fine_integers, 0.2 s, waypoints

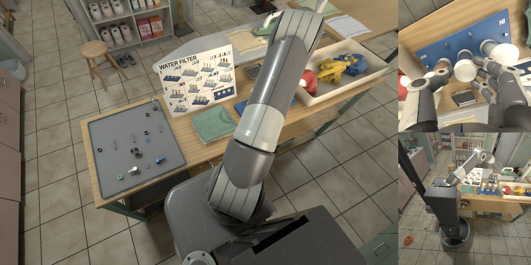R 477 -537 162, 0 1 -100, 44 90 1, 53, tips 0 -36 176, 30 26 177, 0 40 178, -30 27 177. Base. Head -26 60. Camera 0 127 894, 45 -22 -87, -44 -90 0
47724,-53726,16214,7084,30603,92,5262,0,-3625,17555,3034,2596,17672,0,3967,17844,-3034,2657,17696,0,0,0,-4537,10457

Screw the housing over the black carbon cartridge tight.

47705,-53575,16195,14002,28117,24,3766,0,-2640,17339,3034,2612,17670,0,2716,17636,-3034,2539,17681,4,-1,2,-4534,10457
